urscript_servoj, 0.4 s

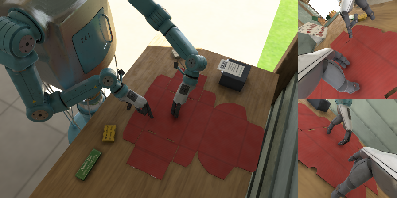R joints 0 12 -44 120 -26 -77 45, 359 -73 818, 10 0 -99, 99 0 10, 70, tips 15 -12 123, 15 102 125, 6 44 74. L joints 50 13 -54 60 75 -64 -65, 495 37 797, 0 0 -100, 1 100 0, 61, tips 15 -9 124, 21 -84 125, 4 -85 125. Torso joints 346. Base. Camera 635 -551 1689, -26 52 -81, 90 44 0
servoj([-0.0046, 0.2145, -0.7664, 2.0938, -0.4456, -1.3367, 0.7921]) # right
rq_move(69) # right
set_thumb([0.015, -0.012, 0.123]) # right
set_index([0.015, 0.102, 0.125]) # right
set_middle([0.006, 0.044, 0.074]) # right
servoj([0.8733, 0.2234, -0.9512, 1.0397, 1.3142, -1.1240, -1.1331]) # left
rq_move(94) # left
set_thumb([0.015, -0.009, 0.124]) # left
set_index([0.021, -0.084, 0.125]) # left
set_middle([0.004, -0.085, 0.125]) # left
set_torso([0.346])
set_base([0.000, 0.000, 0.0000])

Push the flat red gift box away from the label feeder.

servoj([0.0546, 0.2103, -0.7661, 2.0671, -0.3837, -1.3845, 0.7838]) # right
set_thumb([0.016, -0.012, 0.123]) # right
set_index([0.015, 0.105, 0.124]) # right
set_middle([0.006, 0.044, 0.075]) # right
servoj([0.8695, 0.2135, -0.9540, 1.0071, 1.3137, -1.1171, -1.1538]) # left
rq_move(101) # left
set_thumb([0.015, -0.010, 0.124]) # left
set_index([0.021, -0.084, 0.126]) # left
set_middle([0.004, -0.083, 0.126]) # left
